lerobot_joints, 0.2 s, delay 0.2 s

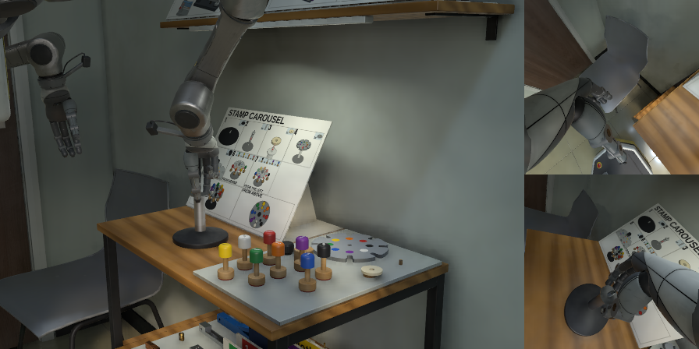R joints 96 27 -115 100 -141 30 -95, 544 42 912, 0 0 -100, 69 72 0, 36, tips 14 22 134, 26 74 135, 6 74 135, -11 43 71. L joints -4 67 5 130 -120 99 -64, 390 372 1003, 9 -49 -86, -20 -86 47, 104, tips 9 10 133, 25 -112 135, 6 -113 135, -11 -113 131. Torso joints 827. Base. Camera -110 -1051 1238, 59 78 -22, 79 -61 -1
{"right_j1.pos": 96.2, "right_j2.pos": 27.1, "right_j3.pos": -115.1, "right_j4.pos": 99.6, "right_j5.pos": -140.6, "right_j6.pos": 29.8, "right_j7.pos": -95.2, "right_grip.pos": 35, "right_thumb_x.pos": 13.8, "right_thumb_y.pos": 21.6, "right_thumb_z.pos": 134.2, "right_index_x.pos": 26.0, "right_index_y.pos": 74.2, "right_index_z.pos": 135.4, "right_middle_x.pos": 6.4, "right_middle_y.pos": 73.8, "right_middle_z.pos": 135.5, "right_ring_x.pos": -10.7, "right_ring_y.pos": 43.4, "right_ring_z.pos": 71.2, "left_j1.pos": -3.9, "left_j2.pos": 67.3, "left_j3.pos": 4.5, "left_j4.pos": 129.9, "left_j5.pos": -119.8, "left_j6.pos": 99.3, "left_j7.pos": -64.5, "left_grip.pos": 100, "left_thumb_x.pos": 8.8, "left_thumb_y.pos": 9.9, "left_thumb_z.pos": 133.1, "left_index_x.pos": 24.9, "left_index_y.pos": -112.5, "left_index_z.pos": 134.8, "left_middle_x.pos": 6.5, "left_middle_y.pos": -112.6, "left_middle_z.pos": 135.3, "left_ring_x.pos": -11.3, "left_ring_y.pos": -113.2, "left_ring_z.pos": 131.3, "t1.pos": 827.1, "forward.pos": 0.0, "left.pos": 0.0, "turn_left.pos": 0.0}

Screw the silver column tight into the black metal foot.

{"right_j1.pos": 89.7, "right_j2.pos": 21.1, "right_j3.pos": -103.9, "right_j4.pos": 98.7, "right_j5.pos": -134.4, "right_j6.pos": 69.4, "right_j7.pos": -65.7, "right_grip.pos": 18, "right_thumb_x.pos": 15.0, "right_thumb_y.pos": 39.0, "right_thumb_z.pos": 131.3, "right_index_x.pos": 25.0, "right_index_y.pos": 69.2, "right_index_z.pos": 133.4, "right_middle_x.pos": 6.4, "right_middle_y.pos": 68.1, "right_middle_z.pos": 132.9, "right_ring_x.pos": -10.7, "right_ring_y.pos": 43.5, "right_ring_z.pos": 67.1, "left_j1.pos": -4.0, "left_j2.pos": 67.4, "left_j3.pos": 4.7, "left_j4.pos": 129.8, "left_j5.pos": -119.7, "left_j6.pos": 99.2, "left_j7.pos": -64.6, "left_grip.pos": 100, "left_thumb_x.pos": 8.8, "left_thumb_y.pos": 9.9, "left_thumb_z.pos": 133.1, "left_index_x.pos": 24.9, "left_index_y.pos": -112.5, "left_index_z.pos": 134.8, "left_middle_x.pos": 6.5, "left_middle_y.pos": -112.5, "left_middle_z.pos": 135.3, "left_ring_x.pos": -11.4, "left_ring_y.pos": -113.2, "left_ring_z.pos": 131.3, "t1.pos": 826.6, "forward.pos": 0.0, "left.pos": 0.1, "turn_left.pos": 0.0}
